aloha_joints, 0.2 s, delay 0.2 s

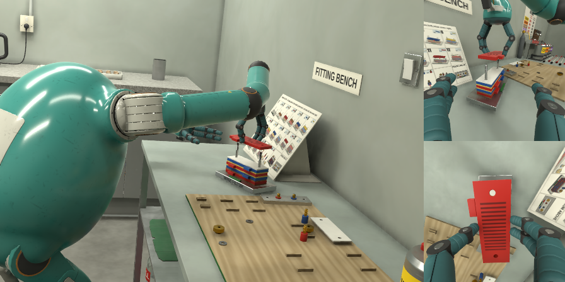R joints 114 43 -60 56 84 -104 47, 650 -151 168, 0 0 -100, 99 -15 0, 52, tips 0 -35 146, 12 34 146, -12 34 146. L joints 92 59 -77 79 9 39 157, 621 19 129, 18 -98 -9, -98 -18 0, 126, tips 0 75 145, 12 -74 147, -12 -74 147. Torso joints 371. Base. Camera -782 -1230 583, 73 64 -24, 67 -73 11
[1.600, 1.025, -1.349, 1.386, 0.157, 0.680, 2.738, 1.00, 0.000, 0.075, 0.145, 0.012, -0.074, 0.147, -0.012, -0.074, 0.147, 1.998, 0.754, -1.045, 0.984, 1.473, -1.814, 0.815, 0.41, 0.000, -0.035, 0.146, 0.012, 0.034, 0.146, -0.012, 0.034, 0.146, 0.371, 0.000, 0.000, 0.000]

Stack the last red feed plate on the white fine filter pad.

[1.599, 1.025, -1.349, 1.386, 0.157, 0.681, 2.738, 1.00, 0.000, 0.075, 0.145, 0.012, -0.074, 0.147, -0.012, -0.074, 0.147, 1.995, 0.720, -1.052, 0.932, 1.456, -1.794, 0.814, 0.30, 0.000, -0.029, 0.145, 0.012, 0.030, 0.146, -0.012, 0.030, 0.146, 0.371, 0.000, 0.000, 0.000]
